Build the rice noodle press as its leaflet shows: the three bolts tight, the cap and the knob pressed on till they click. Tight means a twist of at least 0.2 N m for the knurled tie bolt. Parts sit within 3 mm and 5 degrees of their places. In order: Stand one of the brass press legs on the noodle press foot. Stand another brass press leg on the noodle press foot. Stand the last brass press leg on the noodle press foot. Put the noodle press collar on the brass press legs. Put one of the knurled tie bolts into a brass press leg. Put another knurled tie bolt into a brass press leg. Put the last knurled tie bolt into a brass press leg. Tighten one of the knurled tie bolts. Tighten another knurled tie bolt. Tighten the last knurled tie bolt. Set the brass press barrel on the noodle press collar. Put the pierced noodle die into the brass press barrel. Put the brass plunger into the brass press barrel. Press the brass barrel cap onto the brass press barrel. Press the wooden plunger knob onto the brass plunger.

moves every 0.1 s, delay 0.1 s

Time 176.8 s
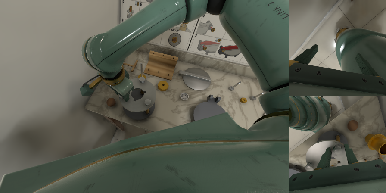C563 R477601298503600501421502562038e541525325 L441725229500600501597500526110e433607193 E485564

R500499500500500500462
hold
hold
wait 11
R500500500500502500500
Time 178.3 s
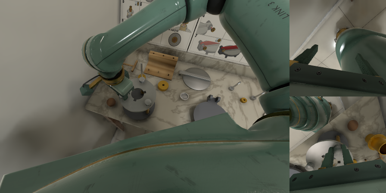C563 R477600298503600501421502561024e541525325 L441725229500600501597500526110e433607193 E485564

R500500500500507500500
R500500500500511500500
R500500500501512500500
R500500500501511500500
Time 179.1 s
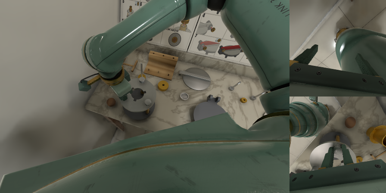C563 R477600299504600501435502576024e540523324 L441725229500600501597500526110e433607193 E485564

R500500500500504500500
R500500500500505500500
R500500500500505500500
R500500500500504500500
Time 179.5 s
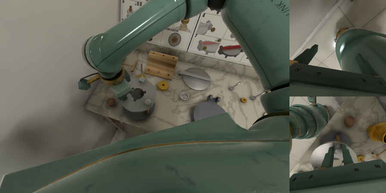C563 R477600299504600500440502580024e540522324 L441725229500600501597500526110e433607193 E485564

R500500500500505500500
R500500500500508500500
R500500500500510500500
R500500500501511500500
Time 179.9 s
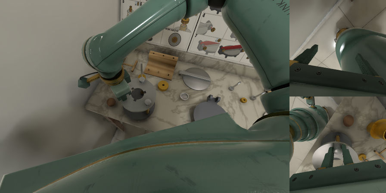C563 R477600299504600500446502584024e540522324 L441725229500600501597500526110e433607193 E485564

R500499500501509500500
R500499500500506501500
R500499500500505501500
R500499500500505500500
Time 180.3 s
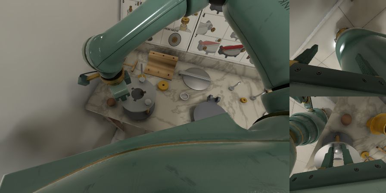C563 R477600299503600500455501589024e540520324 L441725229500600501597500526110e433607193 E485564

R500500500500505500500
R500500500500505500500
R500500500500505500500
R500499500500505500500
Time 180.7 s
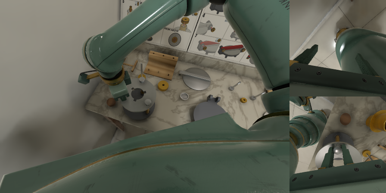C563 R477601299503600500460501592024e540520324 L441725229500600501597500526110e433607193 E485564

R500499499500505500500
R500499499501507500500
R500500500501510500500
R500500500500512500500
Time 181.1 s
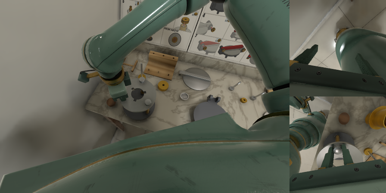C563 R477600299503600500468501595024e539519323 L441725229500600501597500526110e433607192 E485564

R500500500500512501500
R500499500500512501500
R501499500501512500500
R500499500501509500500
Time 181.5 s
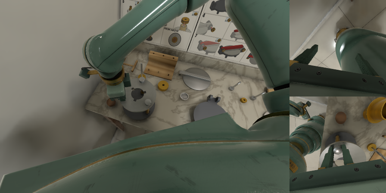C563 R477601299503600499484501599024e539517323 L441725229500600501597500526110e433607193 E485564

R500499499500506500500
R500500500500505500500
R500500500500505500500
R500500500500505500500
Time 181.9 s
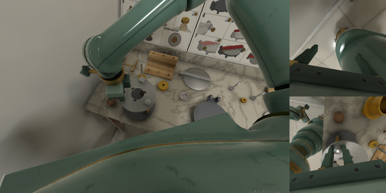C563 R477601299503600499492501600024e538516323 L441725229500600501597500526110e433607193 E485564

R500500500501504500500
R500500500501504500500
R500500500500505501500
R501500500500505501500
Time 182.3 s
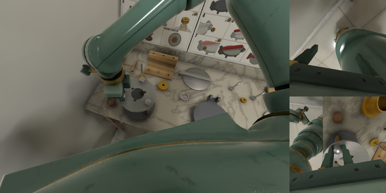C563 R477601299503600499497501600024e538516322 L441725229500600501597500526110e433607193 E485564

R501500500501507500500
R501500500501508500500
hold
R500500500500502500500
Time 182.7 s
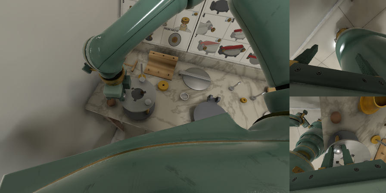C563 R477601299502600499506500600024e538515322 L441725229500600501597500526110e433607193 E485564

hold
hold
R500500500500509500500
R500500500501524500500
R500500499501535500500
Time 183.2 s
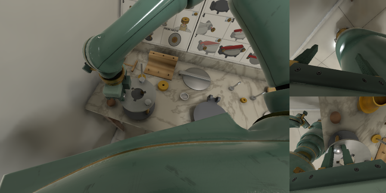C563 R477601299502600499511501599024e538514322 L441725229500600501597500526110e433607193 E485564

R500500499501539501500
R500499499501538501500
R501499499501529500500
R500499500501520500500
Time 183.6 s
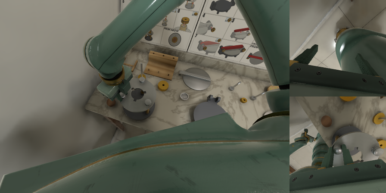C563 R477601299501600499558500581024e536509320 L441725229500600501597500526110e433607193 E485564

R500499500501515500500
R500499500501513500500
R500499500501519500500
R500500500500498500500
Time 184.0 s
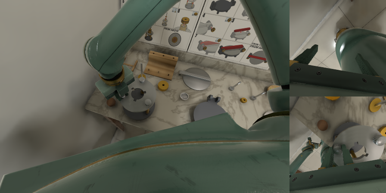C563 R477601299501600499576500565024e534506318 L441725229500600501597500526110e433607193 E485564

hold
hold
hold
hold
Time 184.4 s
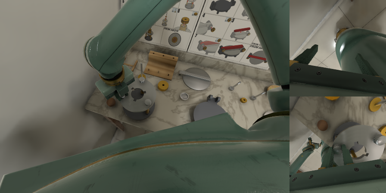C563 R477601299501600499575500566024e535507318 L441725229500600501597500526110e432607193 E485564

R500500500500500500514
hold
hold
hold
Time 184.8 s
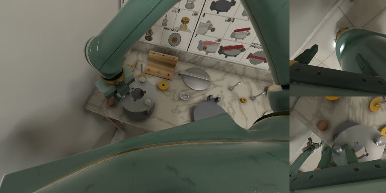C563 R477601299501600499575500566038e535507319 L441725229500600501597500526110e433607193 E485564

hold
R500499499500490500500
R500499499500471500500
R500500500499457499500
R500500500499452499500
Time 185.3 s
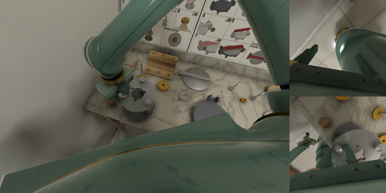C563 R477601299501600499548500588038e536510320 L441725229500600501597500526110e433607193 E485564

R500500500499462500500
R500500500500481500500
hold
hold
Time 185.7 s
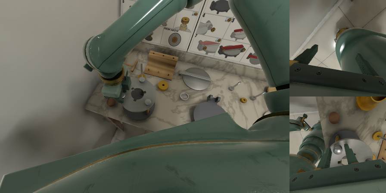C563 R477601299502600499514501599038e538514322 L441725229500600501597500526110e433607193 E485564

hold
hold
R500500499500500500462
hold
hold
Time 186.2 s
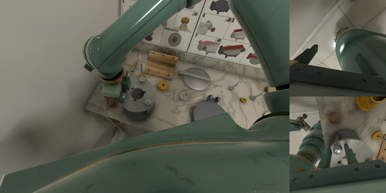C563 R477601299502600499515501599024e538514322 L441725229500600501597500526110e433607193 E485564

hold
hold
R500499499
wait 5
R500499500
hold
hold
R500499500500503500500
R500499500500507500500
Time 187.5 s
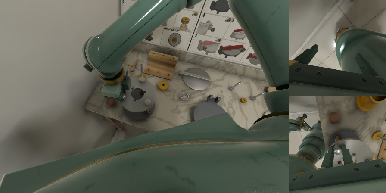C563 R477601299502600499515501599024e538514322 L441725229500600501597500526110e433607193 E485564

R500499500500511500500
R500499500500511500500
R500499500501508500500
R501499500501505500500
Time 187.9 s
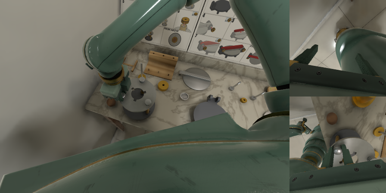C563 R477601299502600498527501596024e537513321 L441725229500600501597500526110e433607193 E485564

R501499500500504500500
R500499500500505500500
R500499500501505500500
R500499500501505500500
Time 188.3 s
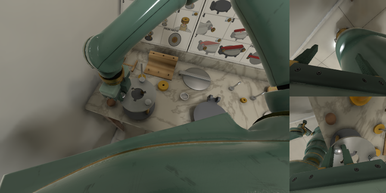C563 R477601299502600498532501595024e537512321 L441725229500600501597500526110e433607193 E485564

R500499500500504500500
R500499500500504500500
R500499500501506500500
R501500500501509500500
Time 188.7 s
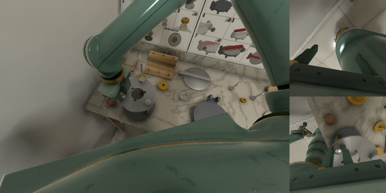C563 R477601299502600498537501593024e537512321 L441725229500600501597500526110e433607193 E485564

R501500500501511500500
R501500500500512500500
R500500500500512500500
R500500500501509500500
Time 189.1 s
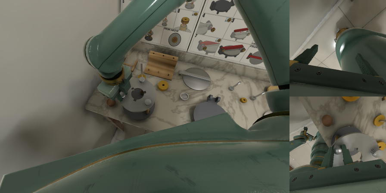C563 R477601299502600498552501585024e536510320 L441725229500600501597500526110e433607193 E485564

R500499500501506500500
R500499500501505500500
R500499500500505500500
R500499500500505500500
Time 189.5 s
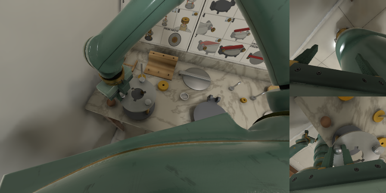C563 R477601299501600499557500582024e536509320 L441725229500600501597500526110e433607193 E485564

R500499500501505500500
R500499500501504500500
R500499500501504500500
R501500500500505500500
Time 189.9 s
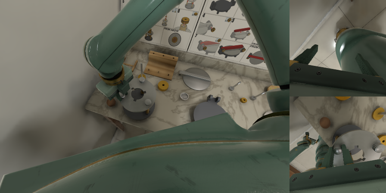C563 R477601299501600499562500579024e536509320 L441725229500600501597500526110e433607193 E485564

R501500500500507500500
R501499500501510500500
R500499500501512500500
R500500500501512500500
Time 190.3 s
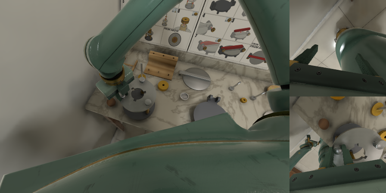C563 R477601299501600499571501570024e535507319 L441725229500600501597500526110e433607193 E485564

R500500500500511500500
R501500500500508500500
R500499500500506500500
R500499500501504500500
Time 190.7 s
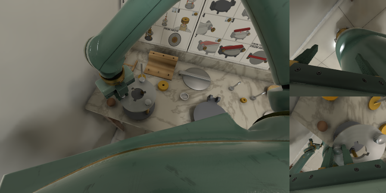C563 R477601299500600498578501562024e535506318 L441725229500600501597500526110e433607193 E485564

R500499500501504500500
R500499500501505500500
R500499500500505499500
R501499500500505499500
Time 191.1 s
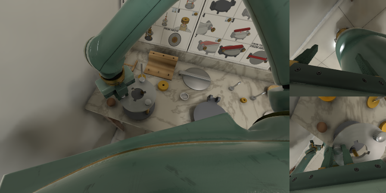C563 R477601299500600499582500557024e534505318 L441725229500600501597500526110e433607193 E485564

R501500500500504500500
R500500500501506500500
R500500500501509500500
R500499500501511500500
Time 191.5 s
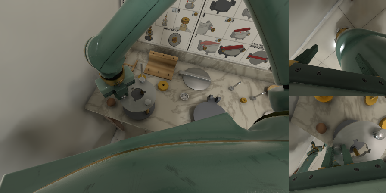C563 R477601299500600499585500552024e534505318 L441725229500600501597500526110e432607193 E485564

R501499499500509500500
hold
hold
R500499500500504500500
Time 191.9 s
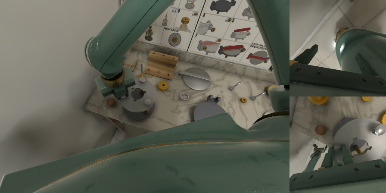C563 R478601299500600499590501544024e534504317 L441725229500600501597500526110e433607193 E485564

R500500500501517500500
R501500500501531500500
R501500499501538500500
R501499500501539500500
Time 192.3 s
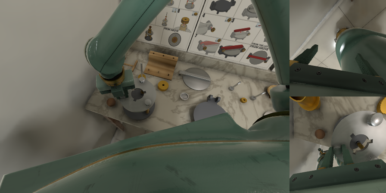C563 R478601299499600500600501509025e531500314 L441725229500600501597500526110e433607193 E485564

R500499500501539500500
R500499500501540500500
R500499500500540500500
R500499500500540500500
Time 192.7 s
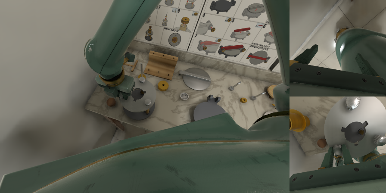C563 R478601299499600501592501462024e528495310 L441725229500600501597500526110e433607193 E485564

R501499500501539501500
R500499500501539500500
R500499499501531500500
hold
